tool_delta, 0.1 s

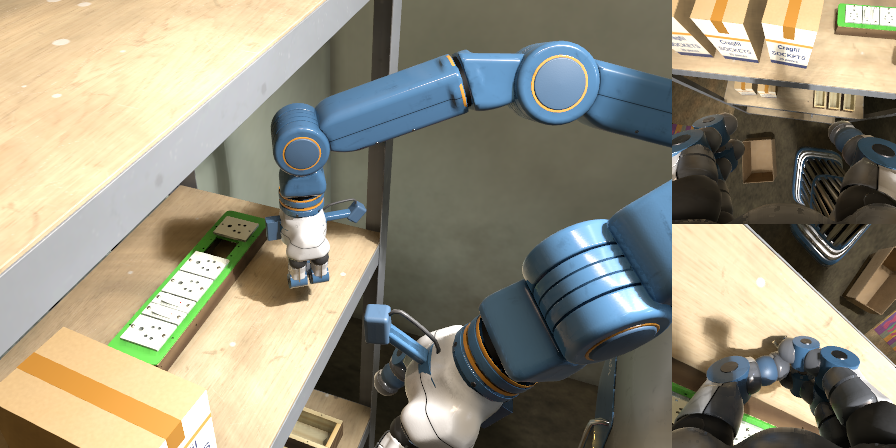R -45 631 711, 0 100 0, 24 0 -97, 0, tips 0 -7 107, 16 5 110, -15 6 111. L 41 464 327, -56 82 11, 20 0 98, 84, tips 0 54 116, 15 -53 117, -15 -52 117. Camera 674, 0 61 79, 100 0 0

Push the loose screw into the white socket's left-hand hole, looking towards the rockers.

R500500499500500500500t500501499i500499500m501499500 L500500500500500500501t500500500i500500500m500500500
